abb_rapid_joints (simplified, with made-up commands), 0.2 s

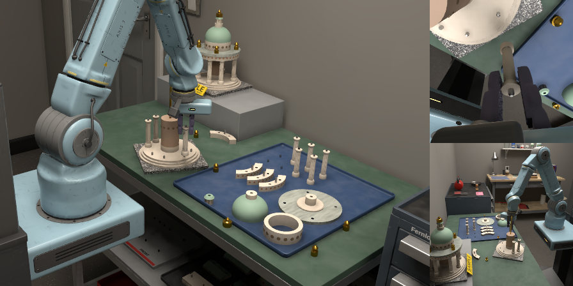R joints -7 24 6 129 -13 31 -40, 435 79 134, 1 0 -100, 75 -66 0, 18. Torso joints 530. Camera -429 -1001 729, 61 67 -42, 75 -66 5
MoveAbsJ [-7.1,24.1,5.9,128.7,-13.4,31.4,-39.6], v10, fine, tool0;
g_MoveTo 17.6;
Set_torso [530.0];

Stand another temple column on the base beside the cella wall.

MoveAbsJ [-15.7,21.9,5.4,131.6,-12.6,31.1,-29.9], v300, fine, tool0;
g_MoveTo 0.5;
